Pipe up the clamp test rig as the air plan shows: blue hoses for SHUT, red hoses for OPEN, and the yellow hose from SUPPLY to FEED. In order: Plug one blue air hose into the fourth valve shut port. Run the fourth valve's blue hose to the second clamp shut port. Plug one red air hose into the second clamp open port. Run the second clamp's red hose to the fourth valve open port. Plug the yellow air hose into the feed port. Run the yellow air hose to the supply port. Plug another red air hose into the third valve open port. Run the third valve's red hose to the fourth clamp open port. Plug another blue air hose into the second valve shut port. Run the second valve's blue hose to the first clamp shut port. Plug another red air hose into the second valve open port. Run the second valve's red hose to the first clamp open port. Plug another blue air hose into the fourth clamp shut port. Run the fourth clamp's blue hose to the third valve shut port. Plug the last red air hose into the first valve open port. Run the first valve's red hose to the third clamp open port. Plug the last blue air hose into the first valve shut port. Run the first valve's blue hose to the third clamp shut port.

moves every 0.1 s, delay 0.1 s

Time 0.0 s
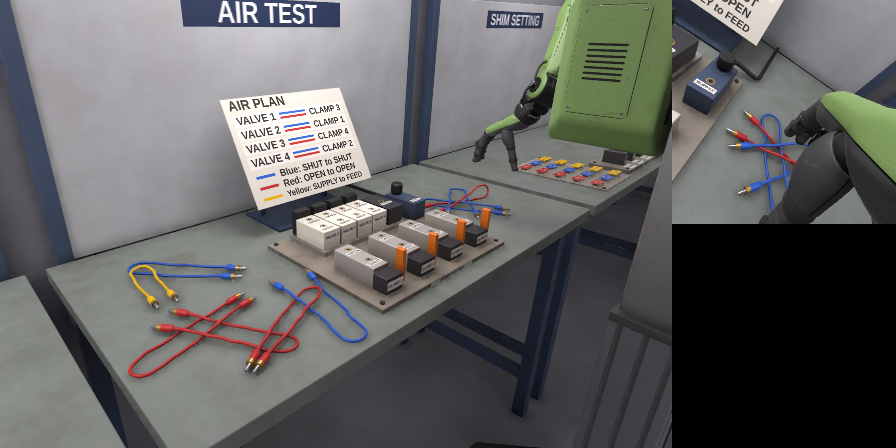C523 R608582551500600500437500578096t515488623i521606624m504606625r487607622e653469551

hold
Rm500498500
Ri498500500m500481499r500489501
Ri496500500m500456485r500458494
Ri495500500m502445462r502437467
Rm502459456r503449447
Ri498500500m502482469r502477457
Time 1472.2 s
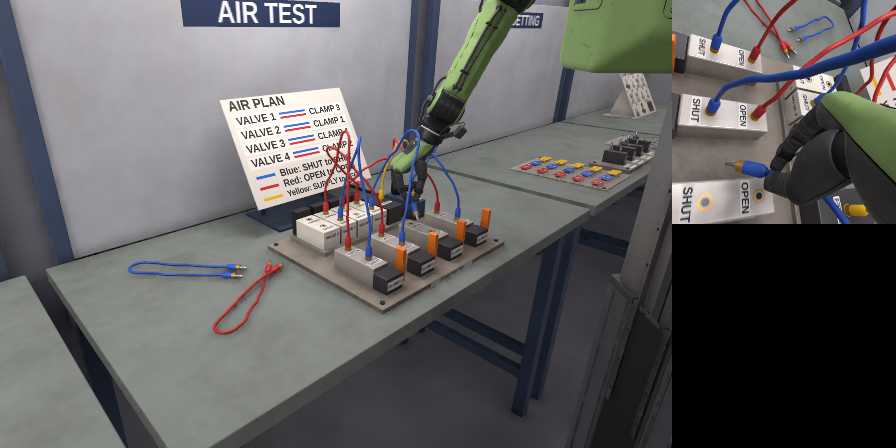C523 R547593513515599507403516480000t520538624i521557625m506533591r489541610e597478525

R498499499500488503500
R498499499500489504500
R498499499500489504500
R498498500501489504500
R497498500501489504500
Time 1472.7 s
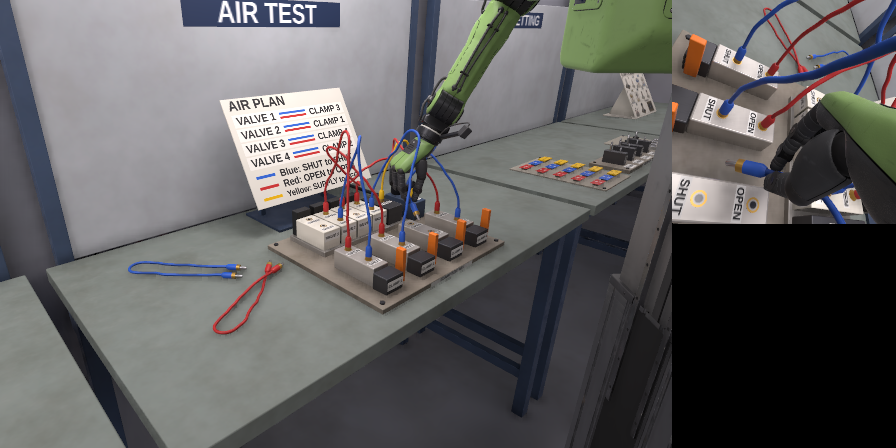C523 R546593512507599509409510460000t520538624i521557625m506533591r489541610e599479525

R497498500501490505500
R497498500501490505500
R498498501502490505500
R498498501502490506500
R497498501502490506500
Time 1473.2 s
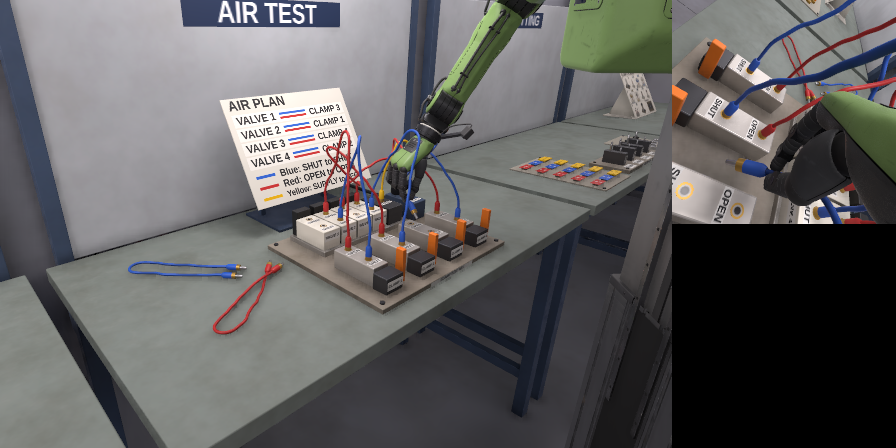C523 R544592513496599512418504442000t520538624i521557625m506533591r489541610e601481525

R497498501502490507500
R497498501502491507500
R497498501503492507500
R497499501504492507500
R497499501504492507500
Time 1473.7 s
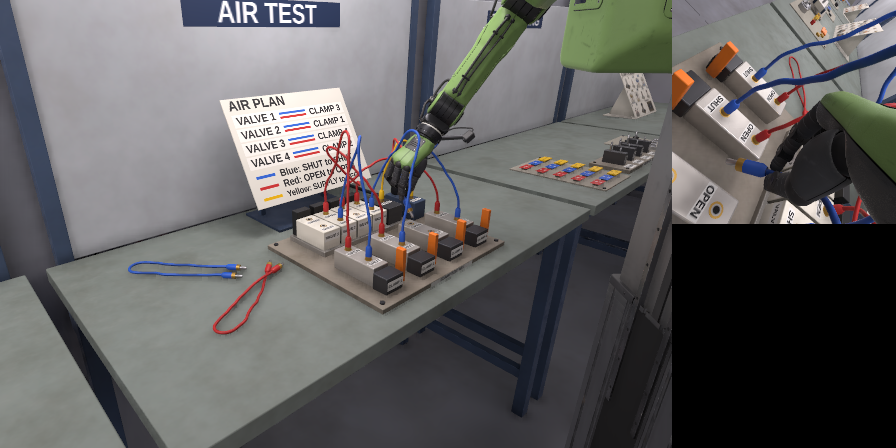C523 R542591514481597514430496429000t521538624i521557625m506533591r489540609e605484524

R496499502504492507500
R495498502504492507500
R495498502504492507500
R495499502505492508500
R495499501505493508500
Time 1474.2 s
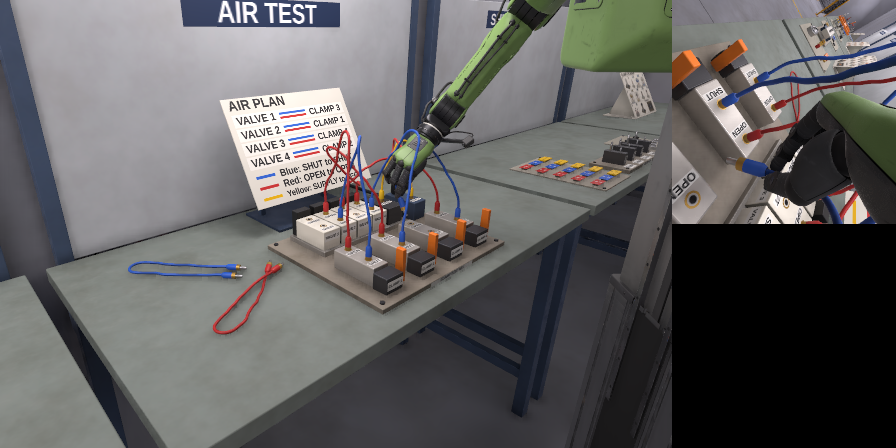C523 R539590515466592517442494419000t521538624i521557625m506533591r489540609e608487523

R495499501505494508500
R495499500506494508500
R493499500506494508500
R492499500506496509500
R492500500507497509500
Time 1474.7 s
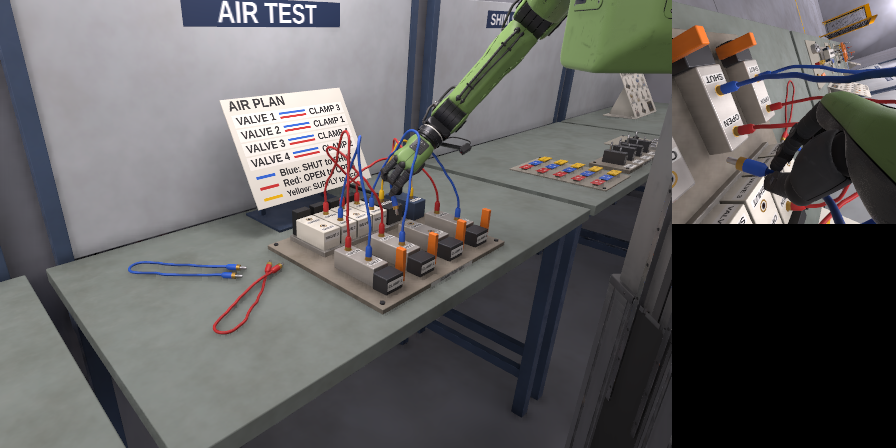C523 R535589516449584521454494411000t521538624i521557625m506533591r489540609e611491521

R491500500508498509500
R490500499508498509500
R489500499506500508500
R487500500505502507500
R487500501504503506500
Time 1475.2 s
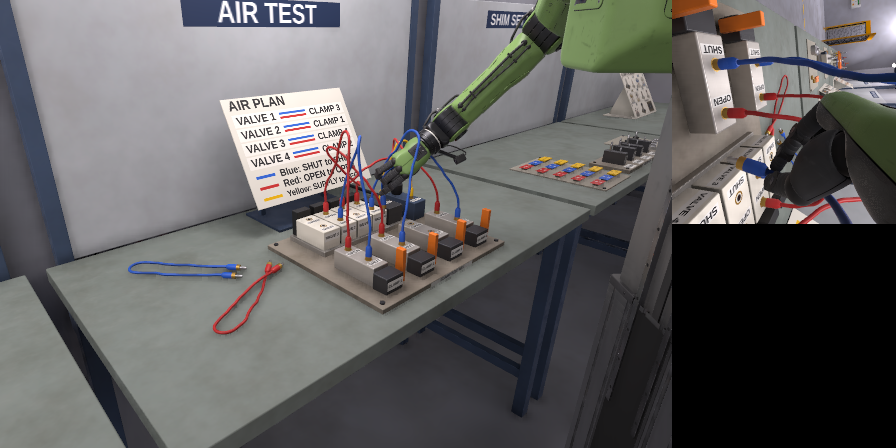C523 R530589516435571529458498409000t521538624i521557625m506533591r489540609e616499517

R487500502503504505500
R487500504503505504500
R488501505503505503500
R490500505502504503500
R491500505501504502500
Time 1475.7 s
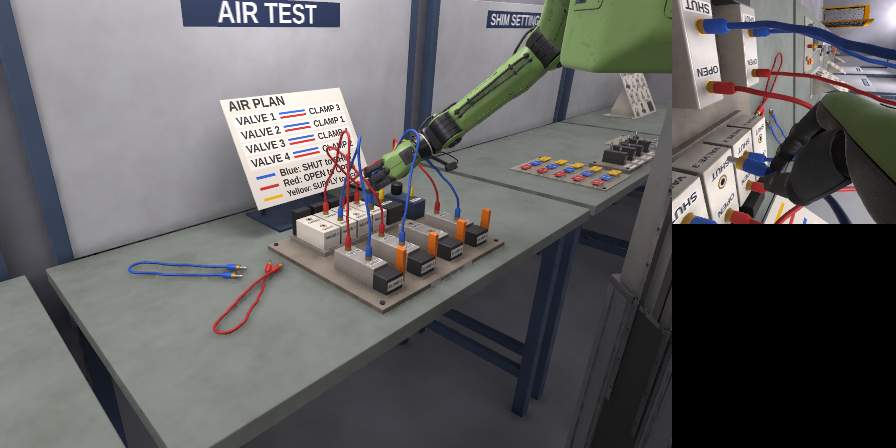C523 R522589518432562538451500413000t520538624i521557625m506533591r489540609e617507513

R492500504501504501500
R492500504501504501500
R493500503501503501500
R495500503501503501500
R496500502
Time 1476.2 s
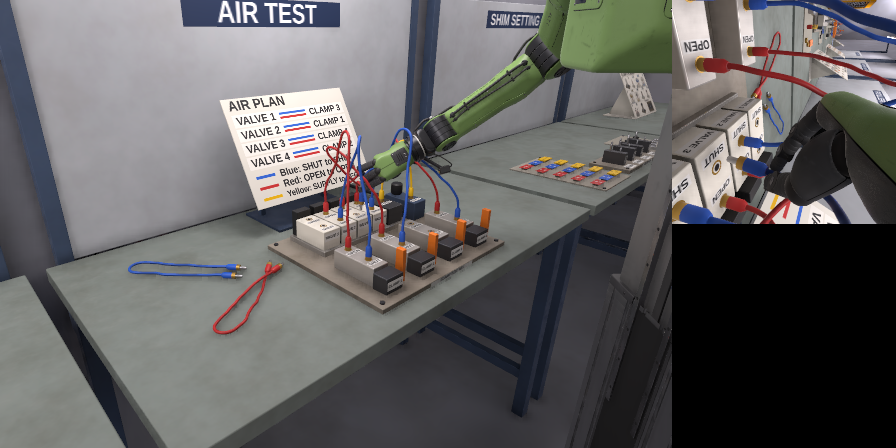C523 R518589521433560544445500417000t520538624i521557625m506533591r489540609e617511511

R497500501500502500500
R498500501500501500500
hold
hold
hold
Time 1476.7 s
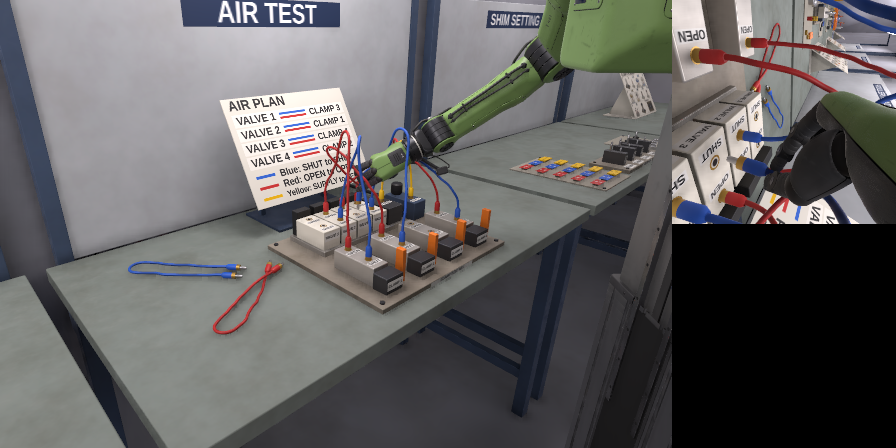C523 R517589522434559547442500418000t520538624i521557625m506533591r489540609e616512510

hold
R499500500500501499500
R498500500501502499500
R498501500502503499500
R498501500502503498500
R498501499502504498500
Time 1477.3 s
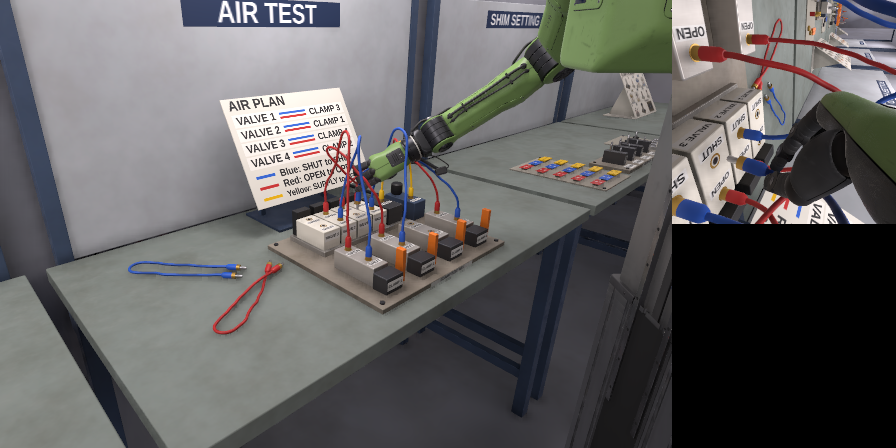C523 R516589522436559549440502420000t520538624i521557625m506533591r489540609e616513510

R498502499502504498500
R498502500502504498500
R498502500502504498500
R498502500501504498500
R498502499501504498500
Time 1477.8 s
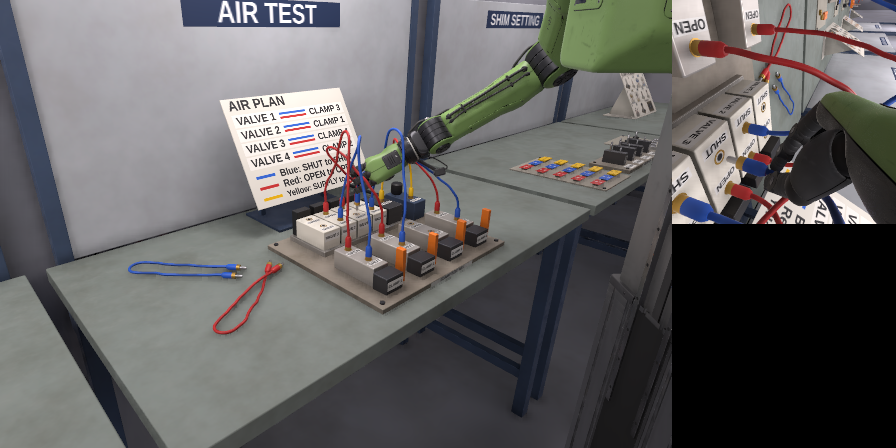C523 R516590522442559556435507425000t520538624i521557625m506533591r489540609e617515508

R498502499501503499500
R499502499501503499500
R499501500
R499501500500502499500
hold
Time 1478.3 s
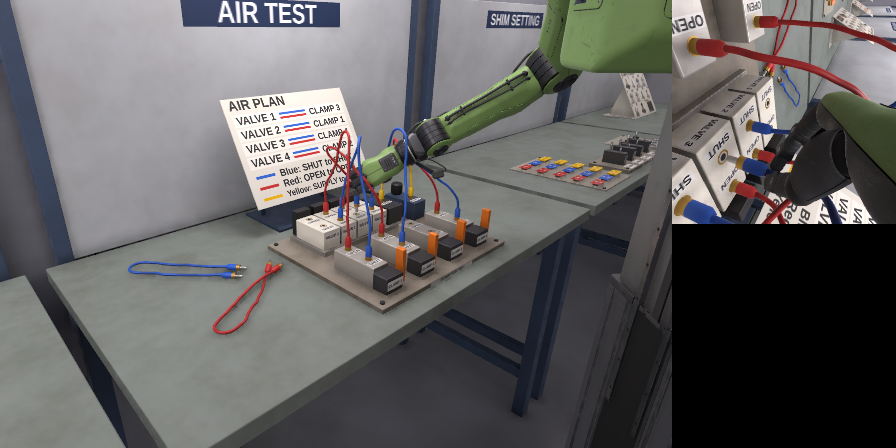C523 R515591522446559560430510429000t520538624i521557625m506533591r489540609e616518506

hold
hold
hold
hold
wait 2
R499501499501501500500
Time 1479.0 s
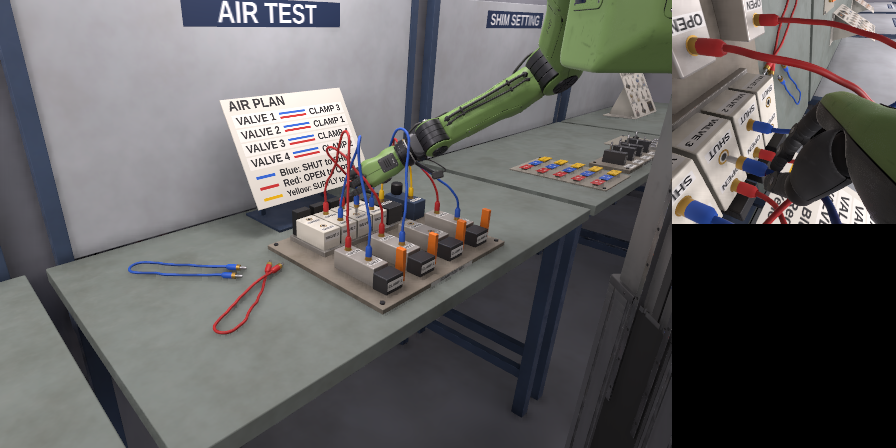C523 R515591522447559561429510430000t520538624i521557625m506533591r489540609e616518506

R499503499
R500504500500502500500
R500504500
R500503499500501500500
R500502499500501500500
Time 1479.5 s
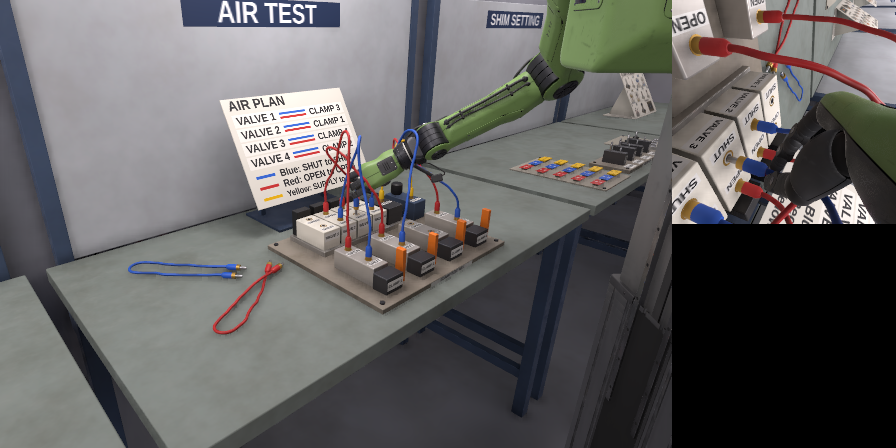C523 R515593522449559563428510432000t520538624i521557625m506533591r489540609e616521504

R500501500
hold
hold
Rt500508498i499491496
hold
hold
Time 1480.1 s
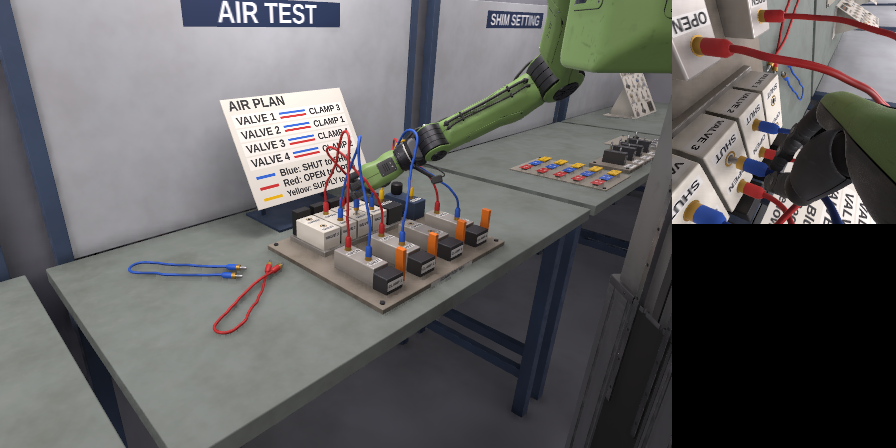C523 R515594522449559563427510432000t520538624i521557625m506533591r489540609e616522504

hold
hold
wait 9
R500501500
R500505500e500505500
R500508499e500508501
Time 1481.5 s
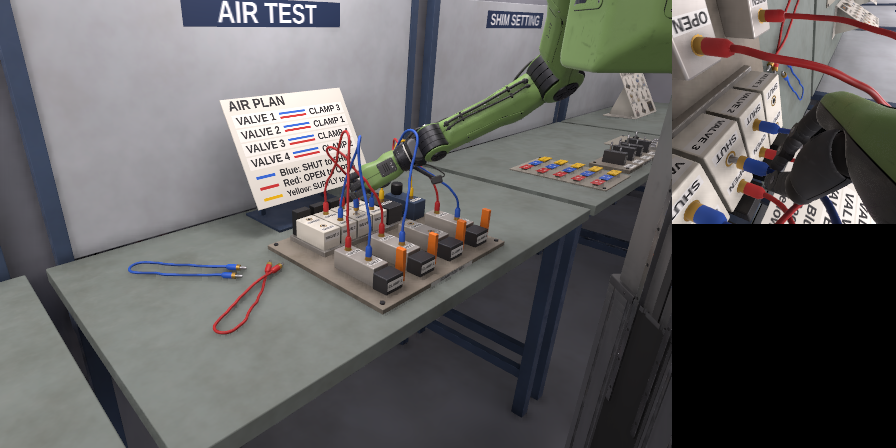C523 R515594522449559563427510432000t520539624i521557625m506533591r489540609e616522503

R500507500
hold
hold
hold
R502502501
R503503502
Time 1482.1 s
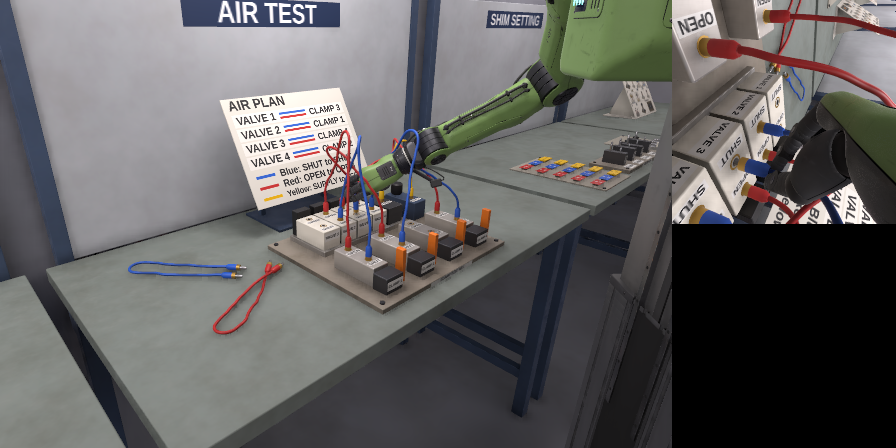C523 R514596522449559563427510432000t520539624i521557625m506533591r489540609e616524503

R503503502
R503504502
Ri500489496
Ri499484493
hold
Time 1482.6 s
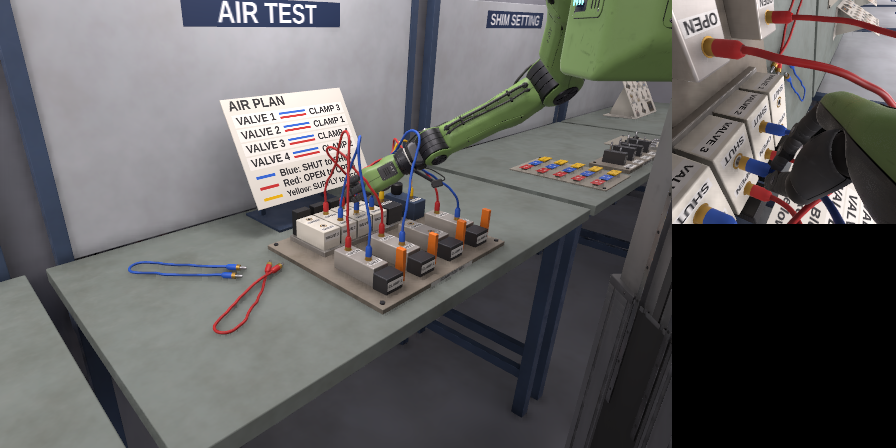C523 R515596522449559563428510432000t520539624i521557625m506533591r489540609e616524504

hold
hold
R502505501500500499500e501502501
R502506501
hold
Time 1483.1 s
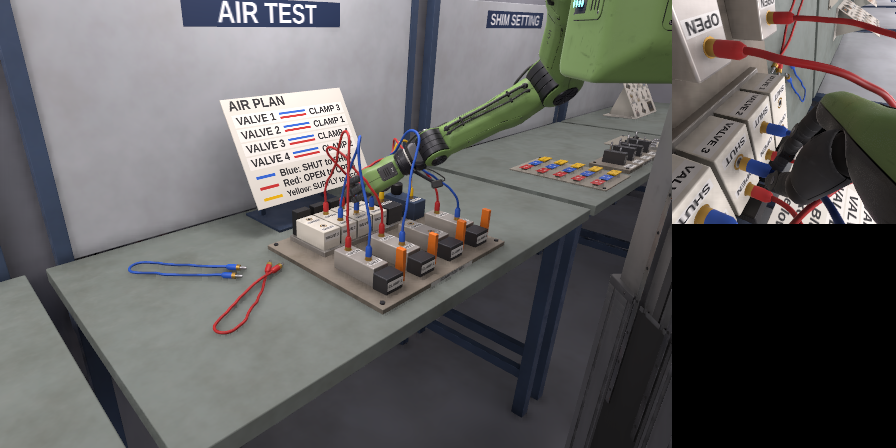C523 R515596522449559563428510432000t520539624i520557625m506533591r489540609e616524504

hold
hold
R502505502
R502506502e501503500
R502507502
hold
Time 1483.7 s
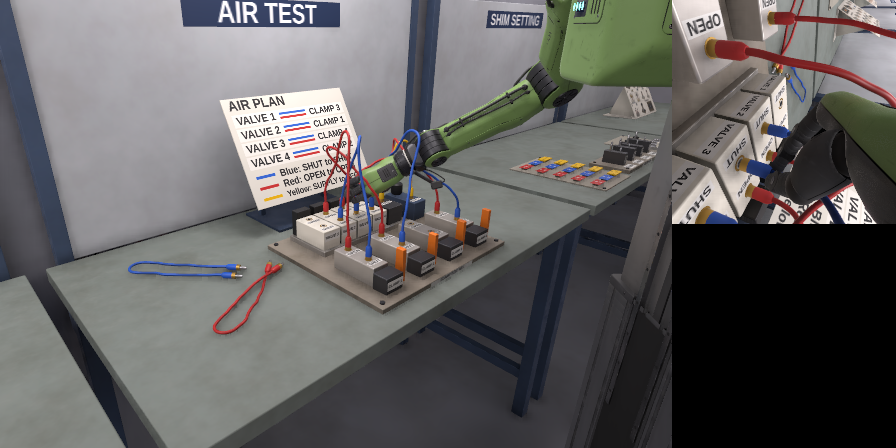C523 R515597522449559563428510432000t520539624i520557625m506533591r489540609e616525504

hold
hold
R502504502
R502506502e501503500
R502507502
hold
